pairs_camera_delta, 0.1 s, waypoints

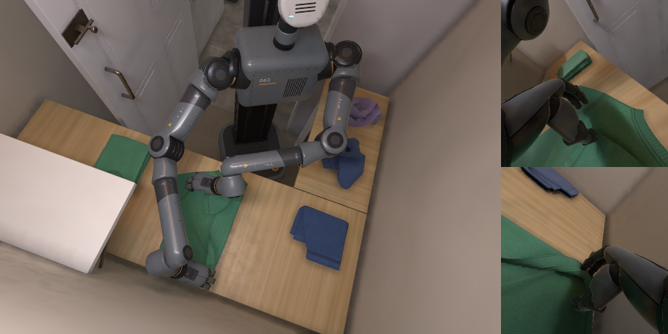R -181 373 974, -10 32 94, 90 44 -5, 54, tips 17 11 123, 27 82 124, 6 83 124, -16 82 121. L -183 71 1056, -16 31 94, 94 33 6, 54, tips 17 -11 124, 27 -82 125, 6 -82 125, -16 -83 121. Base. Camera 1887, 8 -33 -94

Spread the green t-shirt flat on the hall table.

R: position x=-2 y=+0 z=+1 rotation rx=+0.4 ry=-1.4 rz=+0.5 thumb thumb_x=+0 thumb_y=+0 thumb_z=+0 index index_x=+0 index_y=+0 index_z=+0 middle middle_x=+0 middle_y=+0 middle_z=+0 ring ring_x=+0 ring_y=+0 ring_z=+0 | L: position x=+0 y=+0 z=+0 grip=-1 thumb thumb_x=+0 thumb_y=+0 thumb_z=+0 index index_x=+0 index_y=+0 index_z=+0 middle middle_x=+0 middle_y=+0 middle_z=+0 ring ring_x=+0 ring_y=+0 ring_z=+0 | base forward=+0 left=+0 turn_left=+0.0
